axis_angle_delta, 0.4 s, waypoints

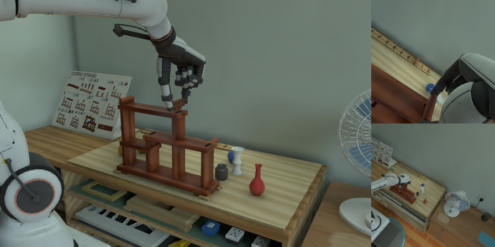R 486 -91 276, 7 0 -100, 100 -1 7, 33, tips 21 29 176, 21 103 178, 9 64 89, -15 61 79, -31 59 72. Base. Camera -297 -606 475, 82 51 -28, 53 -85 0

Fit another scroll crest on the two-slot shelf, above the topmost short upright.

position: 0.3 0.0 -0.6; rotation: -0.78 -0.04 0.63 0.7; gripper: 1.8; thumb: 0.3 3.5 -0.9; index: 0.5 -3.4 -0.9; middle: 0.0 0.0 0.0; ring: 0.0 0.0 0.0; little: 0.1 0.0 0.0
base: 0.0 -0.1 0.0
